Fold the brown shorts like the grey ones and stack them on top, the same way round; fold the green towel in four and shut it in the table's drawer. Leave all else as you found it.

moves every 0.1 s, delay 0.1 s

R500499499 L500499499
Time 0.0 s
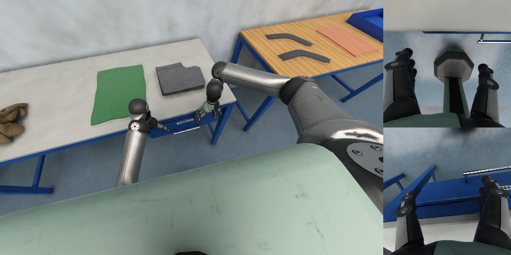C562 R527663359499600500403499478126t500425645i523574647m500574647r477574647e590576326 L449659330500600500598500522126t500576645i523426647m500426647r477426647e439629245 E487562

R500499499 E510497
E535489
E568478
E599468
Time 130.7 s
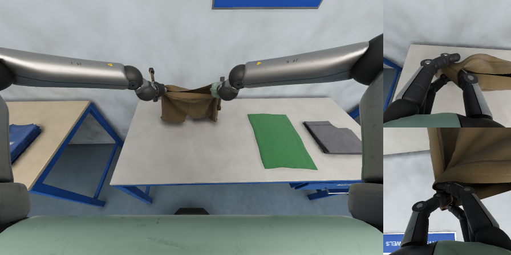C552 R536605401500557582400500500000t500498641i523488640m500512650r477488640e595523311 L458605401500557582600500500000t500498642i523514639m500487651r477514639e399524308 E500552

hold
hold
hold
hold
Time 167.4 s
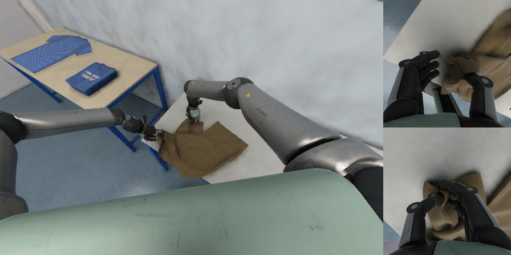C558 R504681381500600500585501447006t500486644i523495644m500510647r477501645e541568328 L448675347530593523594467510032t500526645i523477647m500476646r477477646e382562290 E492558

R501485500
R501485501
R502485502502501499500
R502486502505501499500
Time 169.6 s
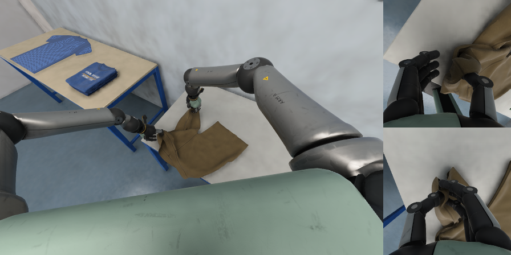C558 R506664395504597525582511444006t500487644i523494644m500510647r477501645e549555331 L448675347530593523594467510032t500526645i523477647m500476646r477477646e382562290 E492558

R503495514506501500500
R503497514506501500500
R503498514507501500500
R503498514507502500500
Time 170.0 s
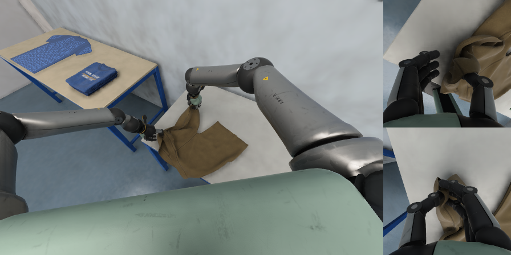C558 R507663402505594534581516444006t500487644i523494644m500510647r477501645e549556331 L448675347530593523594467510032t500526645i523477647m500476646r477477646e382562290 E492558

R503499514507502501500
R503500514507502501500
R504500513507502500500e497513498
R504501511506502500500e496514498
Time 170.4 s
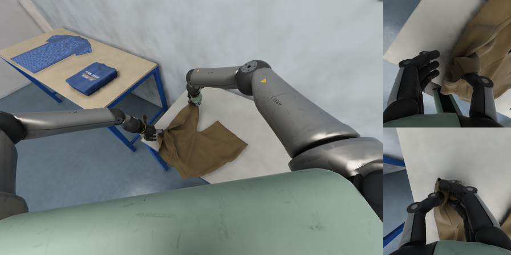C558 R507663408505591542579522443006t500487644i523494644m500510647r477501645e548557331 L448675347530593523594467510032t500526645i523477647m500476646r477477646e382562290 E492558

R504501510506502501500
R502501509505502501500
R503501507504502500500 Lt500499500
R502499503
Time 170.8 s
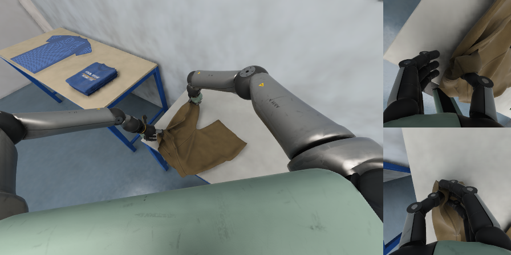C558 R508664413506587549578527443006t500487644i523494644m500510647r477500645e547562330 L448675347530593523594467510032t500526645i523477647m500476646r477477646e382562290 E492558

hold
R501499499
hold
R501499499
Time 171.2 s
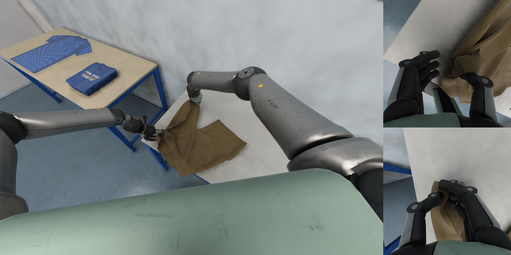C558 R508664414507587549577527443006t500487644i523494644m500510647r477500645e547562330 L448675347530593523594467510032t500526645i523477647m500476646r477477646e382562290 E492558

hold
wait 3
L500498499501499499500
L500496499503499497500
L499496499504498496500
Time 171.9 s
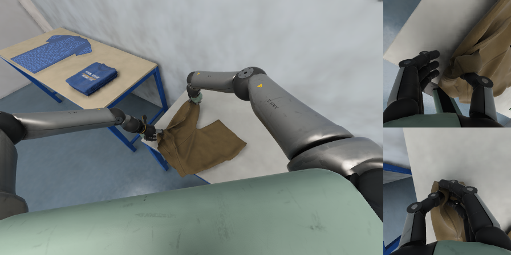C558 R508664414507587549577527443006t500487644i523494644m500510647r477500645e547562330 L447675347531592524594466510032t500526645i523477647m500476646r477477646e380562288 E492558

L498496498504498495500
L499495498504498494500
L498495498505497494500
L498495498506497494500
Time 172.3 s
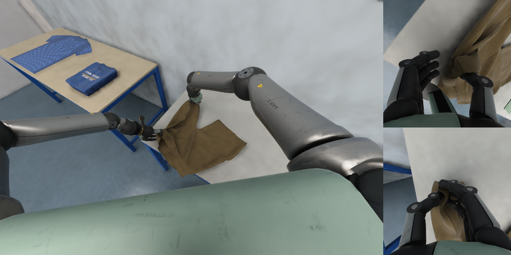C558 R508664414507587550577527443006t500487644i523494644m500510647r477500645e547562330 L447673347537588531590458511032t500525645i523477647m500476646r477477646e376563283 E492558

L498494498506497493500
L497494497506497493500
L496495497506497493500
L497496496506497493500
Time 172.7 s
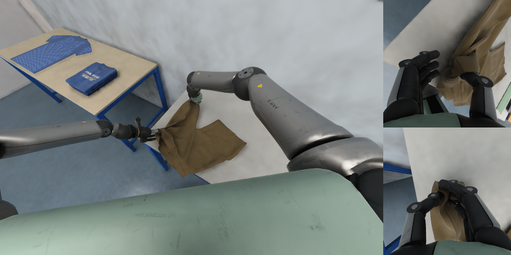C558 R508664414507587550577527443006t500487644i523494644m500510647r477500645e547562330 L446671347544580540585448511032t500525645i523477647m500476646r477477646e371565275 E492558

L498495497506497493500
L497495496506497493500
L497495496506497493500
L497496496506497493500
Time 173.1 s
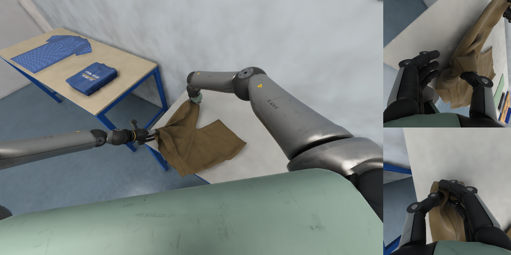C558 R508664414507587549577527443006t500487644i523494644m500510647r477500645e547562330 L444669346550572549579439510032t500526645i523477647m500476646r477477646e368568268 E492558

L496496496506498493500
L496496496506498493500
L496497495505498494500
L497498495504498495500
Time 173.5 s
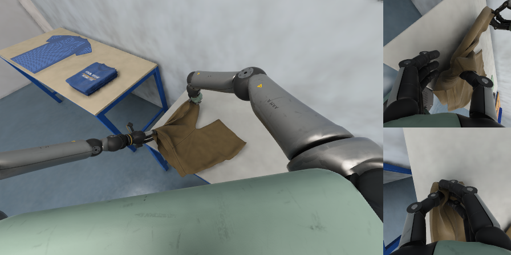C558 R508664414507587549578527443006t500487644i523494644m500510647r477500645e547562330 L443668345555562556571430507032t500526645i523477647m500476646r477477646e366570263 E492558

L497498495504498495500t500499500
L496498494504499495500
L496498494503499496500
L496498494503499496500
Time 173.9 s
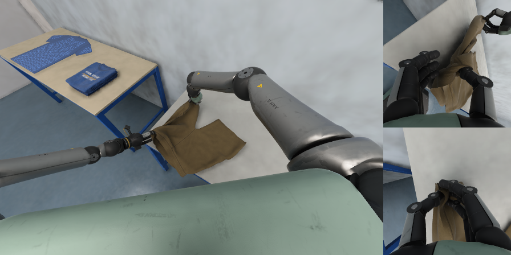C558 R508664414506587549578527443006t500487644i523494644m500510647r477500645e547562330 L441667343558554561566425505033t500527646i523477647m500476646r477477646e365572259 E492558

L496498494503499496500
L496499494503499496500t500497499
L496499494503499496500
L496498494503499497500t500498499
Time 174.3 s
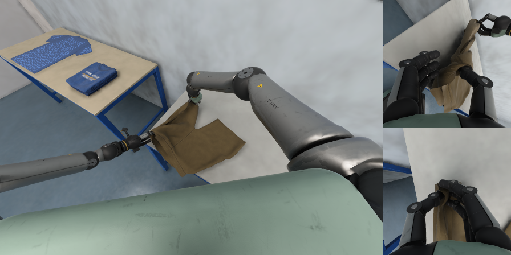C558 R508664414507587550577527443006t500487644i523494643m500510647r477500645e547562330 L439666342560548564561421502032t500526645i523477647m500476646r477477646e365573256 E492558

L497498495503499497500t500500499
L498499495503499497500t500501500
L499498497502499498500
hold
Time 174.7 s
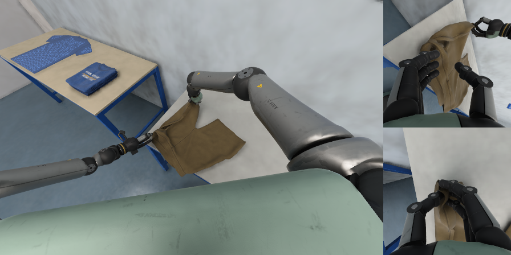C558 R508664414507587550577527443006t500487644i523494643m500510647r477500645e547562330 L438666340561543567558419500031t500525644i523477647m500476646r477477646e364574255 E492558

hold
L502499499
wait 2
L502499499
hold
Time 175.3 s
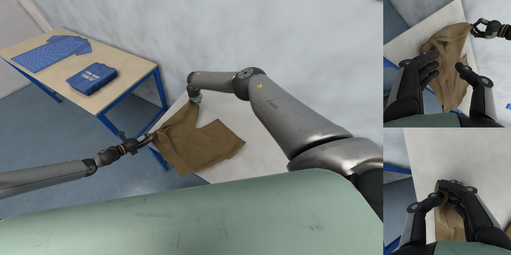C558 R508664414507587550577527443006t500487644i523494643m500510647r477500645e547562330 L438666340561542567557418500032t500525645i523477647m500476646r477477646e364574255 E492558

hold
hold
L501498501499501502500t500501500i500498500m500499500r500498500
L500496502497503505500
L498495502496503508500
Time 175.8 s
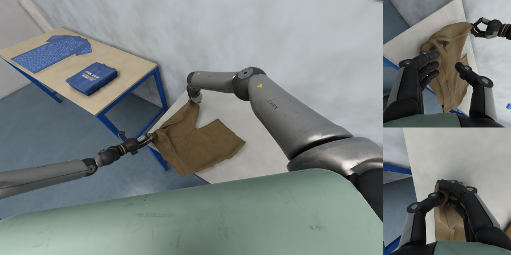C558 R508664414507587550577527443006t500487644i523494643m500510647r477500645e547562330 L438665340560544566559419500032t500526645i523476647m500476646r477476646e364573255 E492558

L498495503496503509500t500501500
L498496503496504510500
L498496504495505510500
L499496504495505511500
